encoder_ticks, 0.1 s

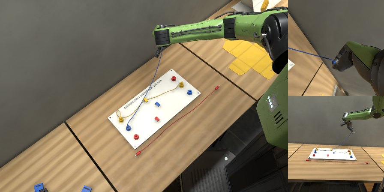R joints -6 50 86 -86 39, 317 -612 231, -55 -36 -75, 62 -79 -7, 1, tips 15 36 124, 16 60 126, 7 44 65, -10 42 58. Torso joints 936. Base. Camera 415 230 1104, 3 -51 -86, -100 4 -6
1978,2613,3026,1071,2494,1,15,36,124,16,60,126,7,44,65,-10,42,58,936,0,0,2048

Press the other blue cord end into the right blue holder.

1978,2613,3026,1070,2494,0,16,42,123,17,53,124,7,44,65,-10,42,58,936,0,0,2048
